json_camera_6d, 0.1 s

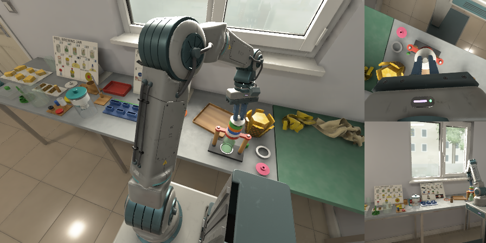R 233 -18 644, 5 85 52, -99 12 -11, 16. Base. Head -72 49. Camera 734, 0 -66 -75
{"arm": {"position": [0.233, -0.018, 0.644], "rotation": [0.152, 0.513, -0.845, -0.987, 0.118, -0.105], "gripper": 0.016}, "base": [0.000, 0.000, 0.000], "head": [-1.248, 0.850]}

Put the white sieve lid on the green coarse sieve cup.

{"arm": {"position": [0.233, -0.011, 0.652], "rotation": [0.152, 0.515, -0.844, -0.987, 0.119, -0.105], "gripper": 0.000}, "base": [0.000, 0.000, 0.000], "head": [-1.248, 0.850]}
